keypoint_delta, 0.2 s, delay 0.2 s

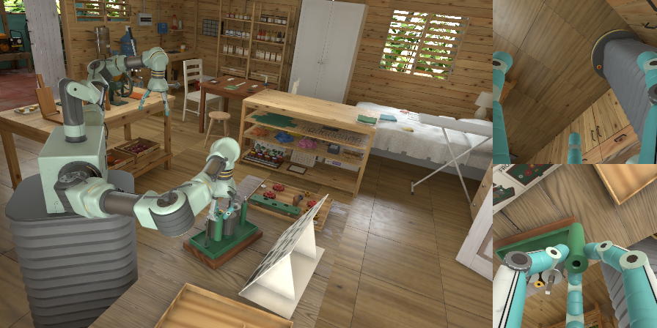R -22 648 933, 1 100 0, -100 1 -3, 19, tips 0 -16 146, 17 10 146, -15 9 146. L -378 496 1564, 0 100 0, 69 0 -72, 142, tips 0 82 147, 71 -41 147, -71 -41 147. Base. Camera 910, 5 43 90, 99 -10 0

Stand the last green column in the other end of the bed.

R455461592485499500515499502t500515493i482490490m517489490 L500501502499499499499499499 B500500500
